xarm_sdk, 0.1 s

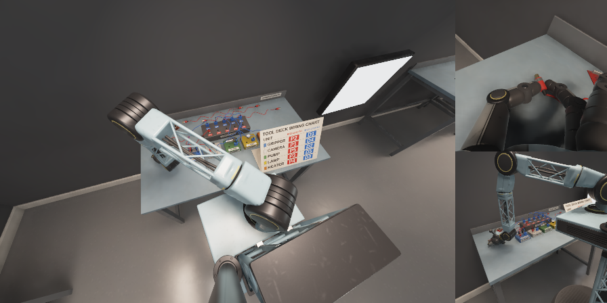R 752 415 860, 82 34 -47, 49 -84 25, 8, tips 0 7 166, 30 125 156, 0 38 181, -30 126 156. Camera 3 176 1790, 49 -21 -85, -40 -92 0
arm.set_servo_cartesian([751.9, 415.2, 860.4, 152.0, -58.0, 54.5])
arm.set_gripper_position(45)
arm.move_thumb(0.0, 6.7, 165.6)
arm.move_index(30.3, 125.2, 156.5)
arm.move_middle(0.0, 38.0, 180.9)
arm.move_ring(-30.3, 125.8, 155.7)

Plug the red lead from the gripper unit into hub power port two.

arm.set_servo_cartesian([752.2, 416.3, 857.1, 153.0, -57.9, 53.7])
arm.set_gripper_position(0)
arm.move_thumb(0.0, 5.3, 163.5)
arm.move_index(30.3, 126.9, 154.8)
arm.move_middle(0.0, 29.0, 179.7)
arm.move_ring(-30.3, 126.5, 154.9)
